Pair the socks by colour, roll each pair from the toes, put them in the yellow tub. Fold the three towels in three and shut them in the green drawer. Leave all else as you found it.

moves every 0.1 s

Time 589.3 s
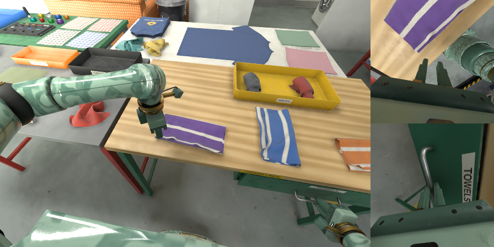C552 R629668286514561578510421561010e632567219 L478614329500600500533500406022e407559310 E510552

R498499488
R498499488
R497499486
R497499483
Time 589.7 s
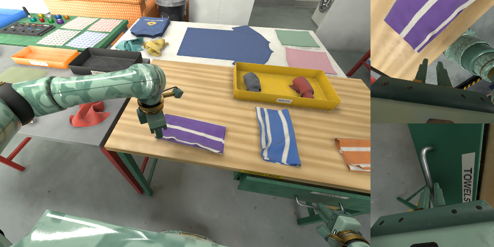C552 R628668280514561578510421560010e632567217 L478614329500600500533500406022e408559310 E510552

R496499481
R496499479
R496500477
R496500475
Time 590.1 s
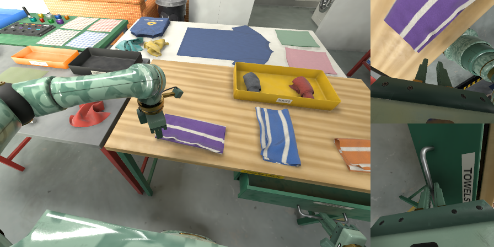C552 R626668273515561578510421560010e632565214 L478614329500600500533500406022e408559310 E510552

R496500475
R495500474
R495500474
R495500474
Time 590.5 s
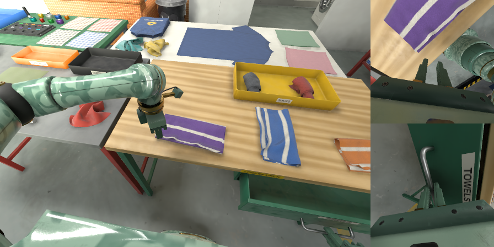C552 R624668260515561578510421560010e632565211 L478614329500600500533500406022e408559310 E510552

R496500475
R496500475
R496500476
R496500477
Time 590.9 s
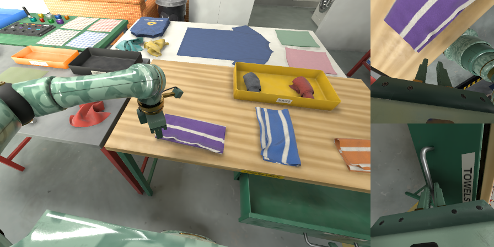C552 R622668250515561578510421560010e632565208 L478614329500600500533500406022e408559310 E510552

R496500479
R497500481
R497500484
R498500487
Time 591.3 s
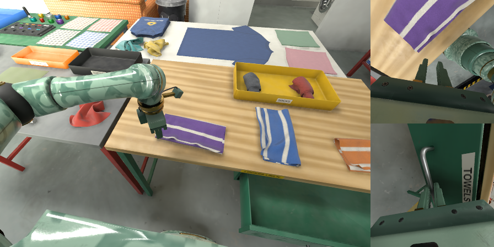C552 R621668242515561578510421560010e631565206 L478614329500600500533500406022e408559310 E510552

R498500489
hold
hold
hold
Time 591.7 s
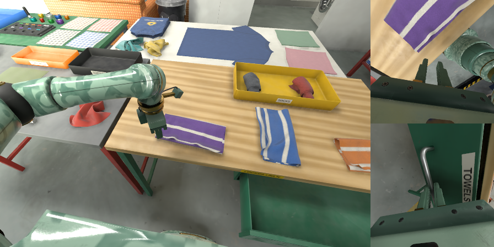C552 R620668239515561578510421560010e631566205 L478614329500600500533500406022e408559310 E510552

R499500496
R499500493
R499500491
R498500490e500501502
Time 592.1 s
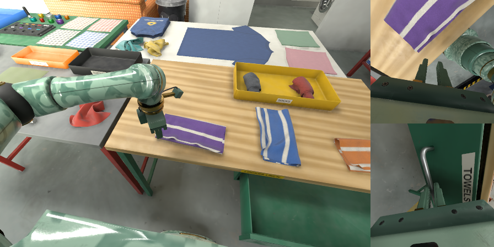C552 R620668236515561578510421560010e631566205 L478614329500600500533500406022e408559310 E510552

R498500488
R498500488
R498500486
R498500486
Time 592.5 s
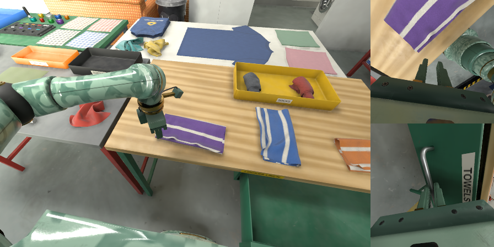C552 R619668231515561578510421560010e630567204 L478614329500600500533500406022e408559310 E510552

R498500486
R498500487
R498500487
R498500488
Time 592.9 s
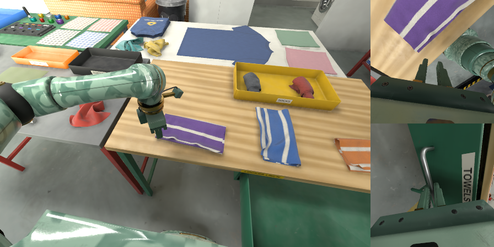C552 R618668227515561578510421560010e629568203 L478614329500600500533500406022e408559310 E510552

R498500489
R498500490
R499500492
R499500494
